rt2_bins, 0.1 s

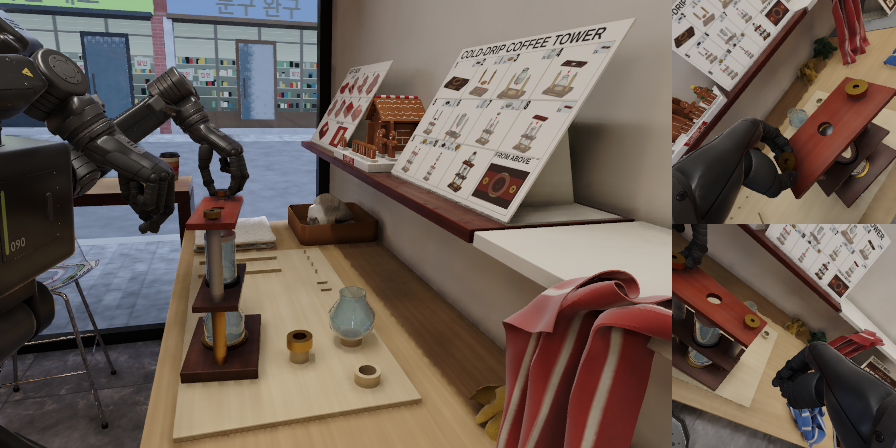R 367 -139 1093, 0 0 -100, 98 17 0, 0, tips 15 52 119, 24 48 125, 5 39 118, -10 43 56, -22 41 51. L 404 134 1093, 0 1 -100, -99 12 0, 23, tips 15 -26 124, 24 -64 126, 6 -63 125, -10 -40 61, -21 -40 56. Base. Camera 642 -770 1281, 0 96 -27, 100 1 2

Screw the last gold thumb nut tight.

0 128 128 128 128 128 128 255 128 128 128 128 128 128 128 128 128 128 128 128 128 128 128 127 128 128 127 128 90 236 128 128 128 128 128 128 128 128 128 128 128 127 128 128 128 128 128 128
